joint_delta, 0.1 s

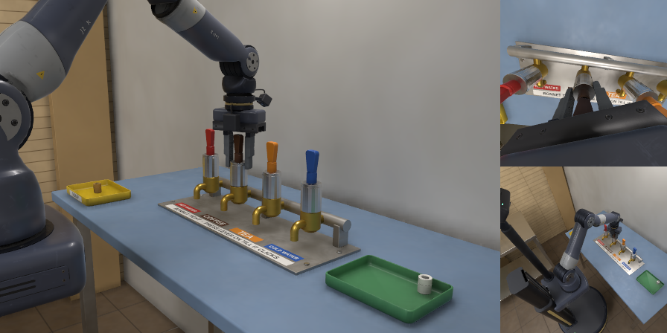R joints -13 50 69 0 62 168, 586 120 129, -1 0 -100, 42 -91 -1, 38. Torso joints 531. Base. Camera -41 -728 360, 60 77 -22, 79 -61 0

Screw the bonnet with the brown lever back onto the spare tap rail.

R498499502495497504514 B500500500
